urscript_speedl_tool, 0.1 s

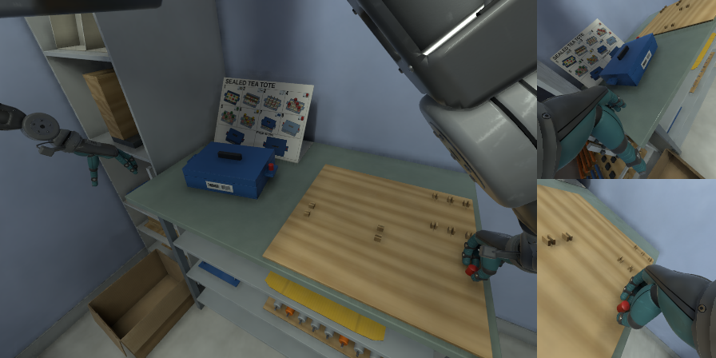R 437 505 324, 0 100 0, 34 0 94, 23, tips 15 27 124, 24 66 125, 6 65 125, -10 40 66. L -515 434 642, 0 100 0, -84 0 -54, 96, tips 15 12 123, 21 -106 124, 4 -106 125, -13 -107 122. Base. Camera 532, -3 59 81, 100 5 0

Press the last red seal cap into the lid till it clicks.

speedl(in_tool([0.000, 0.000, 0.000, 0.00, 0.00, 0.00]), a=5) # right
rq_move(216) # right
set_thumb([0.000, 0.011, 0.000]) # right
set_index([0.000, -0.012, 0.000]) # right
set_middle([0.000, 0.000, 0.000]) # right
set_ring([0.000, 0.000, 0.000]) # right
speedl(in_tool([0.000, 0.000, 0.000, 0.00, 0.00, 0.00]), a=5) # left
rq_move(0) # left
set_thumb([0.000, 0.000, 0.000]) # left
set_index([0.000, 0.000, 0.000]) # left
set_middle([0.000, 0.000, 0.000]) # left
set_ring([0.000, 0.000, 0.000]) # left
set_base([0.000, 0.000, 0.00])
